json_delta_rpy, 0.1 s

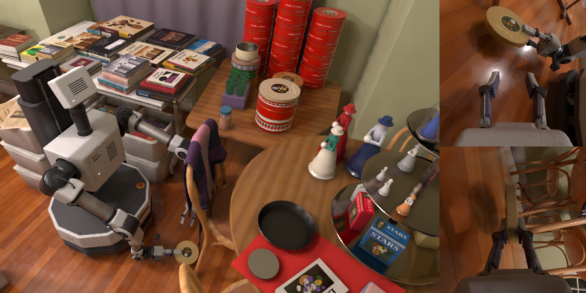R 534 -66 82, 88 45 -14, 20 -10 97, 16. L 504 108 119, 2 -80 -60, -70 -44 56, 51. Camera 1000 -760 1671, -25 69 -68, 93 37 4

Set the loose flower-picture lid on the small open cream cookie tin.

{"right": {"position": {"x": -4.6, "y": -2.8, "z": 2.8}, "rotation": {"roll": -1.4, "pitch": -2.8, "yaw": 2.8}, "grip": 0.00}, "left": {"position": {"x": -4.6, "y": -3.2, "z": 4.5}, "rotation": {"roll": -2.7, "pitch": 2.6, "yaw": -0.9}, "grip": 0.49}}
